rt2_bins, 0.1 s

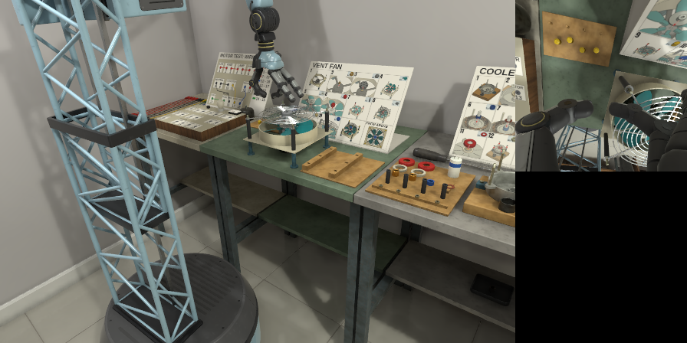R 537 -104 967, -1 1 -100, 6 -100 -1, 23, tips 0 -24 158, 30 124 157, 0 22 160, -30 123 159. Camera -541 -924 1322, 68 58 -45, 61 -79 -8

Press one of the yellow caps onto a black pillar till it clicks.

0 135 143 118 128 128 160 217 128 128 128 128 128 128 128 128 128 128 128 128
